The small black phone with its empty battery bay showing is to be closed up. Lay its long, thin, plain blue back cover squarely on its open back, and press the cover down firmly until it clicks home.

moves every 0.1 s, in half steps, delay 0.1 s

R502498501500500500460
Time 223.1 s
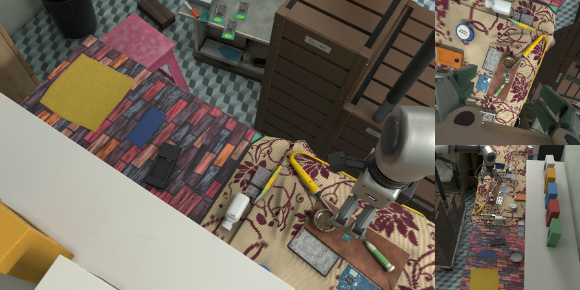C565 R568677309499600502552499586112

R496498505500498500460
R494498506499498502460
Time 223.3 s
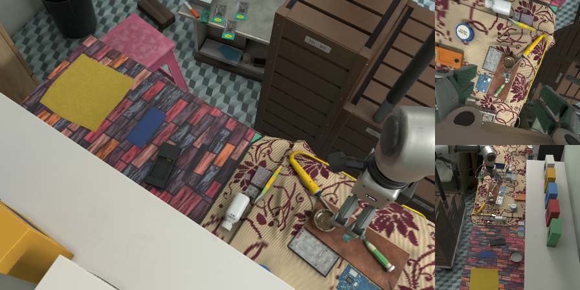C565 R568677309500600502551499586112

hold
hold
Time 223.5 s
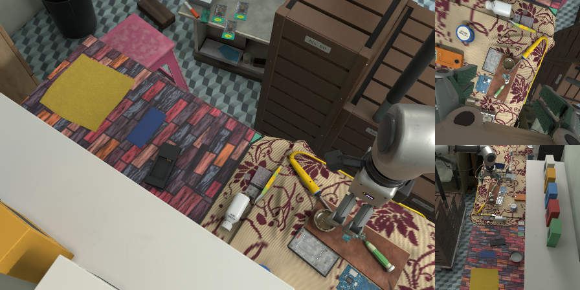C565 R567677310499600501551499586110

R502498501500500500460
R502498501500500500472
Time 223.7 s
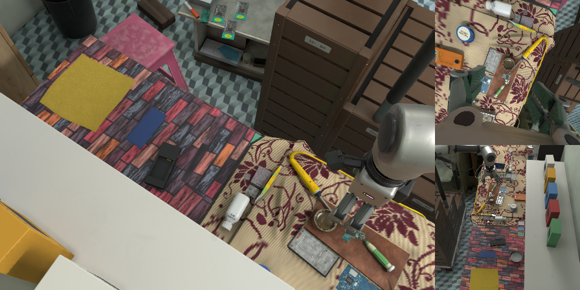C565 R567677310499600501551499586072

hold
hold
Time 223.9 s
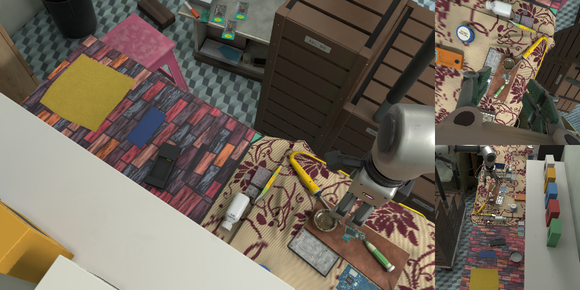C565 R567677310499600502551499586072

hold
hold
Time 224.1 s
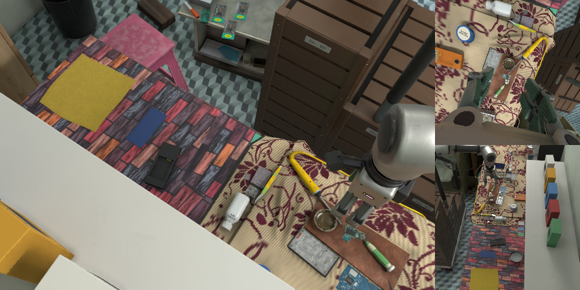C565 R567677310499600502551499586064

hold
hold
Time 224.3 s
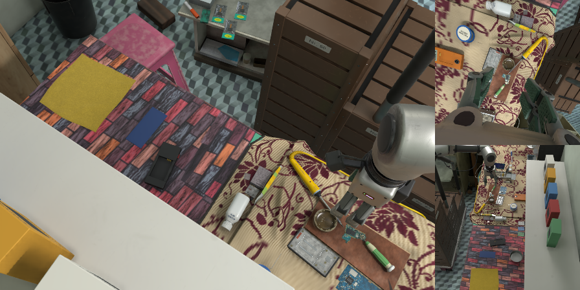C565 R567677310499600502551499586064

R503496503
R505494504
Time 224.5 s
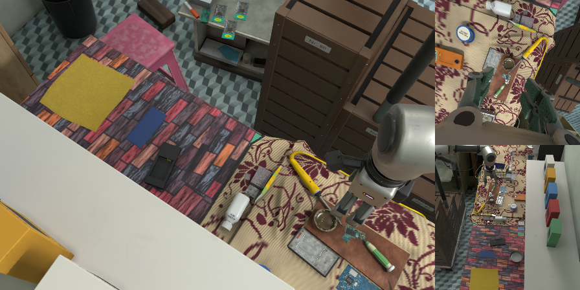C565 R567677310499600502551499586064

hold
hold
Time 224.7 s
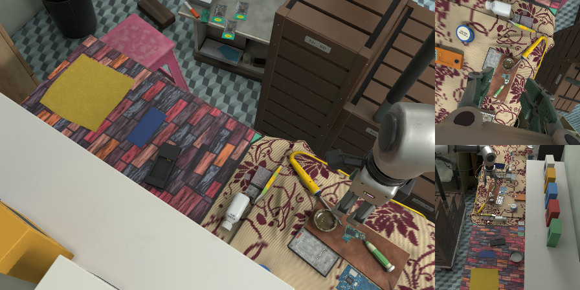C565 R567677310499600501551499586064

hold
R500498500500498500500
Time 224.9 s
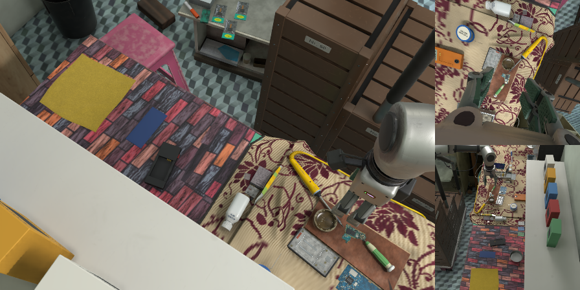C565 R567677310499600502551499586064

hold
hold
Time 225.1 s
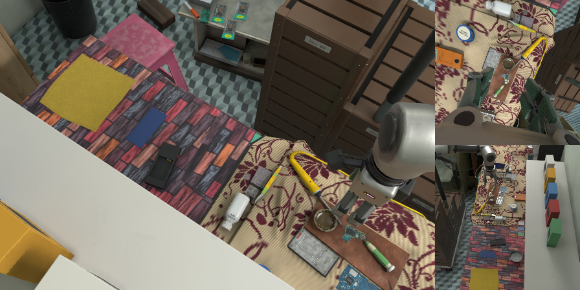C565 R567677310499600502550499587064

hold
R502498501499496502500
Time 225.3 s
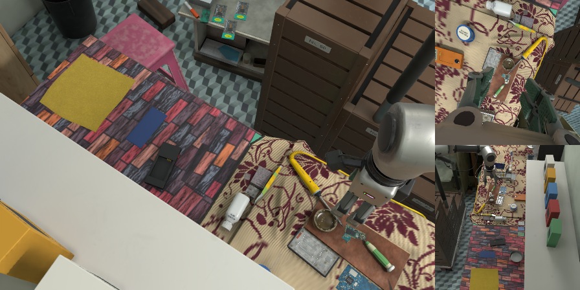C565 R567677310499600502550499587064

hold
hold
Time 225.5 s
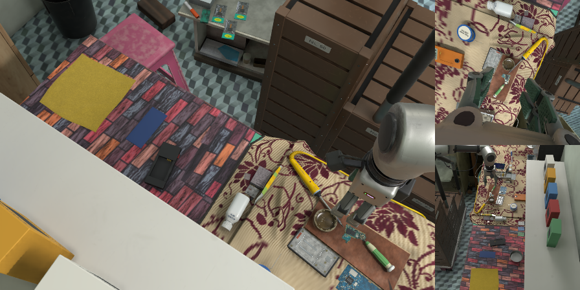C565 R567677310498600501548500587064

hold
R471520491499490502500
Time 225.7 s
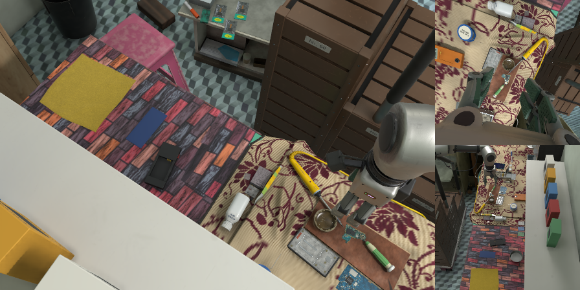C565 R567677310498600501548500587064

R438540483498478506500
R417546497498472508500
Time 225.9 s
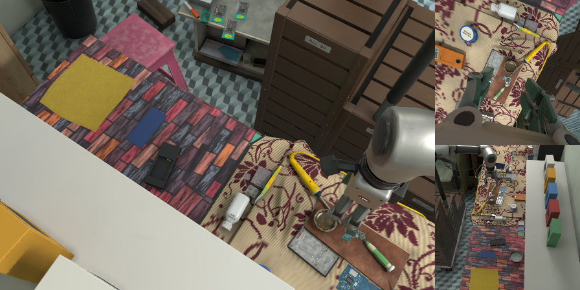C565 R560681308496600501541501591064

R409536515497468510500
R406526531497464510500
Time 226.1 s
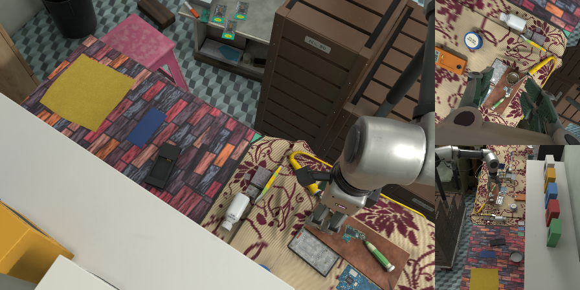C565 R553685308494600500533502594064

R407518542496464511500
R409514549496466511500
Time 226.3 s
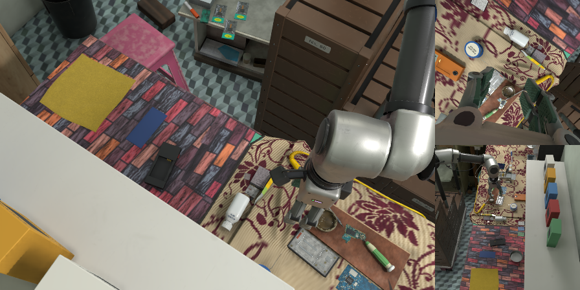C565 R541688313490599497517504599064

R413516550498466512500
R416516553499464510500
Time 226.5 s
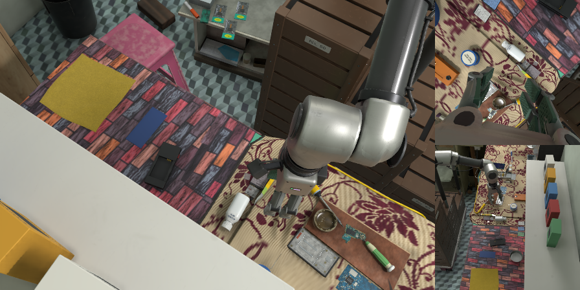C565 R534690317488599495507505600064

R417514556499464510500
R419512556498466512500
